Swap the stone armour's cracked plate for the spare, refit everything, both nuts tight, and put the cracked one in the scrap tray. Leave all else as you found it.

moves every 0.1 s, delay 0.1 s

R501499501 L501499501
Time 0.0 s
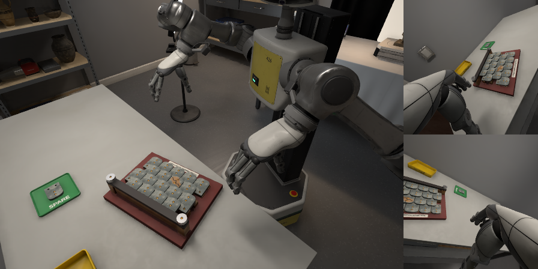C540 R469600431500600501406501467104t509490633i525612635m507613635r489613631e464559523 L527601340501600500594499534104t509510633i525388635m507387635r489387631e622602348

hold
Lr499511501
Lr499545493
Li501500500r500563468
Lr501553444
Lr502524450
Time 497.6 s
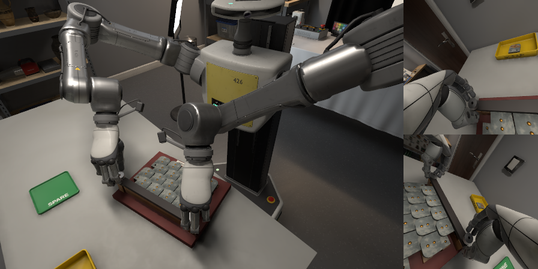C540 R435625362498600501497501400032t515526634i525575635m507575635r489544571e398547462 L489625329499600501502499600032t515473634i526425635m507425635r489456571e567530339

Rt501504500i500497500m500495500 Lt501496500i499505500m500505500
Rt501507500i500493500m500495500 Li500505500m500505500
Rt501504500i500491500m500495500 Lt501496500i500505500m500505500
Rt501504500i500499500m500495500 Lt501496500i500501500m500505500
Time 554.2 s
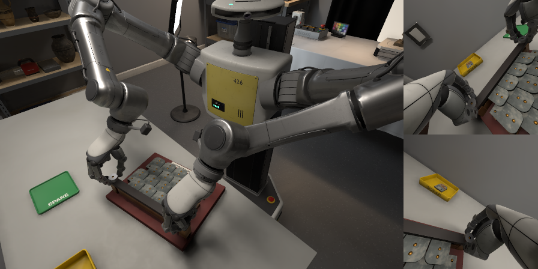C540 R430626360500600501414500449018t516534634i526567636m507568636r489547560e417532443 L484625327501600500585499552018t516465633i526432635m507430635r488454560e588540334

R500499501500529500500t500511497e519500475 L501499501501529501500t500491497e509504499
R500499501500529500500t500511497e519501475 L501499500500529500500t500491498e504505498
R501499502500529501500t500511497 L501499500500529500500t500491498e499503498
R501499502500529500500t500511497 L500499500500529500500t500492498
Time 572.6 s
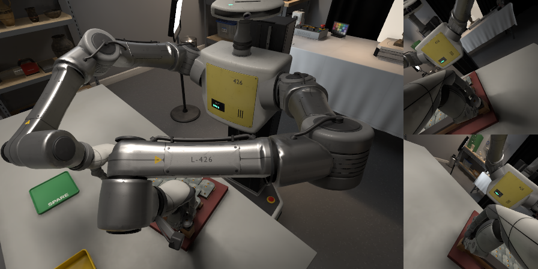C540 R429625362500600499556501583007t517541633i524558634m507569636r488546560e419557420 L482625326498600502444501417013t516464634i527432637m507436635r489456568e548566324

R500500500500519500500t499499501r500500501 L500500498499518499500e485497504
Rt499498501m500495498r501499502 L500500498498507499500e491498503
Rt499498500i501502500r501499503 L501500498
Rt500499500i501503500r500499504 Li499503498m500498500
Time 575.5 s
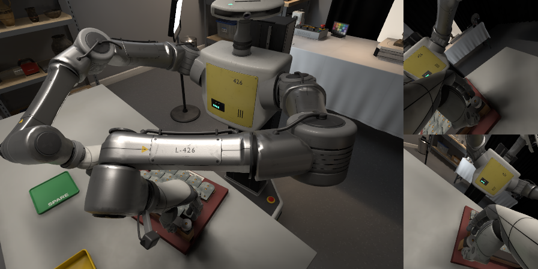C540 R429626361500600499573501569038t514524634i526578636m507578635r489544571e417557422 L482626326499600501427500431038t514476634i526421636m507422635r489457572e545565325

hold
hold
R500495502 L500495501
R501490502 L500491501
R501487502 L500489501e497494503
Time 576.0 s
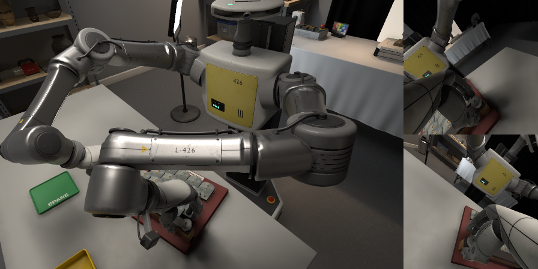C540 R429625362500600499573501569038t514524634i526578636m507578635r489544571e417556423 L482625326499600501427500431038t514476634i526421636m507422635r489457572e545564325

R501488502 L501490501e496492504
R500493501 Le496495503
R500497501 L500497501
L500499501
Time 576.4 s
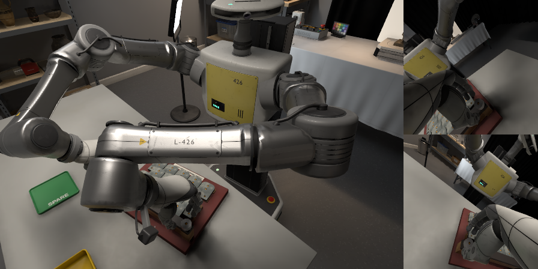C540 R429621362500600499573501569038t514524634i526578636m507578635r489544571e417554423 L482622326499600501427500431038t514476634i526421636m507422635r489457572e544561326

hold
hold
hold
R505500498499482500500t500502500i500499500 L504499497500482500500t500498500i500501500
R508500495500464500500t501507499i500497500m500498500r500500499 L507499494500464500500t501492498i499504499m500503499r500500499e521500495
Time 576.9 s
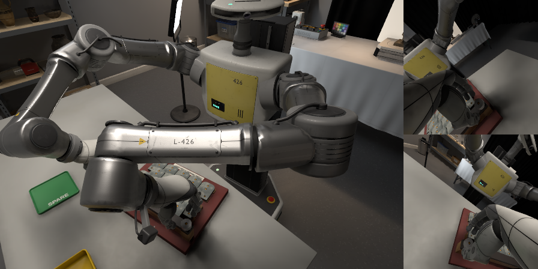C540 R429621362500600499571501570038t514524634i526578636m507578635r489544571e418555422 L482622326499600501429500430038t514476634i526422636m507422635r489457572e546562326

R509500494500455501500t500502500i500498500m500499500r500499500 L508500493500455500500t500499500i500502500m500501500r500499500e528497494
R506499498500454501500m500498500 L505499497500454500500t500501500i500501500m500501500e531495495
R503498502500454501500 L502498501500454500500e534494496
R501498503501454501500 L501498502500454500500e537494498
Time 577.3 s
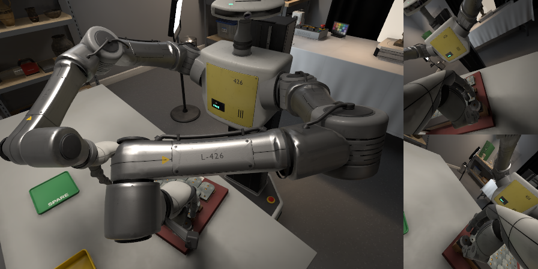C540 R431621359501600498517502599033t515526634i526575636m507576635r489543571e428552415 L484622323500600500484500401034t515474634i526424635m507423635r489456571e559559324

R500497502500454501500t500499500 L501498502501454500500r500501500e539492501
R500498502500454501500 L501498501501454501500e540489503
R500498502500454501500 L501498502500454501500e540487506
R500498502500454501500 L501498503500453501500e538483510
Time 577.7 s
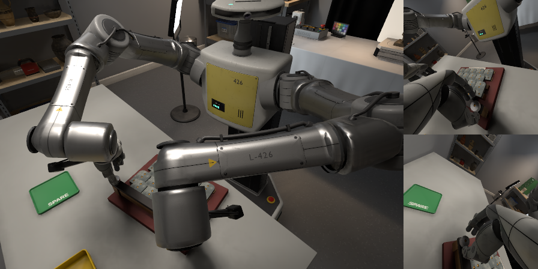C540 R431621359502600499453501588034t514526634i526575636m507576635r489543571e432543417 L485622323501600500547500412035t514475634i526424635m507424635r489457572e576553325

R500499502500454501500 L501498503500453501500e534480513
R500499502500454501500 L500498502500454501500e527474516
R500498502500454501500 L500498503500454500500e517466521
R500498502500456500500 L500499503500456500500e503454529
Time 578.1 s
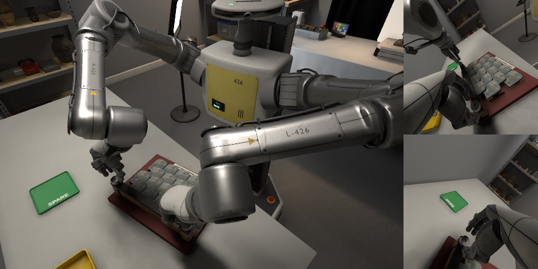C540 R431621359501600501409501541034t514525634i526575636m507576635r489543571e430535425 L485622323501600501591499459035t514475634i526424635m507424635r489457572e587542332

R499499502500464500500 L500498503499465501500e491453531
R499498502499474500500 L499498503499474501500e483458528
R500499501499479500500 L500499501499479500500e480465525
R501499500499480500500 L501499501499480500500e487478517
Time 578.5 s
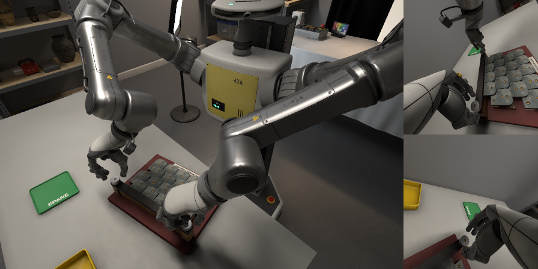C540 R432621359500600501400500495034t514525634i526575636m507576635r489543571e425532433 L485622324501600502600499505035t514475634i526424635m507424635r489457572e582525344

R500499501500478500500 L501500504500478500500e506503499
R500499502500472500500 L501500505500472500500e520527480
R500500502500467500500 L500499502499466500500e519537474
R499499502499462500500e475505530 L499498500499461501500e506534476
